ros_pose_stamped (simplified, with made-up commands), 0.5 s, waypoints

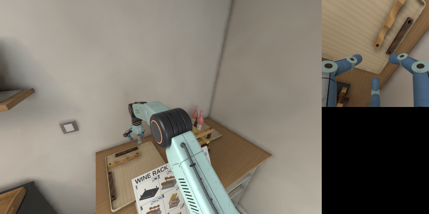R 665 35 197, 14 2 -99, 99 -3 14, 59, tips 0 -37 147, 32 19 147, -32 19 147. Base. Camera 50 169 743, 80 -41 -44, -45 -89 0
pose: {position: {x: 0.6646, y: 0.0351, z: 0.1975}, orientation: {x: 0.717, y: 0.694, z: 0.058, w: 0.042}}
gripper: {position: 0.0585}
thumb: {thumb_x: 0.0000, thumb_y: -0.0372, thumb_z: 0.1467}
index: {index_x: 0.0324, index_y: 0.0189, index_z: 0.1466}
middle: {middle_x: -0.0320, middle_y: 0.0187, middle_z: 0.1468}
base: {forward: 0.0000, left: 0.0000, turn_left: 0.000}

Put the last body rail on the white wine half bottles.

pose: {position: {x: 0.7026, y: 0.1375, z: 0.1029}, orientation: {x: 0.698, y: 0.713, z: 0.052, w: 0.049}}
thumb: {thumb_x: 0.0000, thumb_y: -0.0370, thumb_z: 0.1466}
index: {index_x: 0.0323, index_y: 0.0190, index_z: 0.1464}
middle: {middle_x: -0.0320, middle_y: 0.0195, middle_z: 0.1472}
base: {forward: 0.0000, left: -0.0002, turn_left: 0.000}
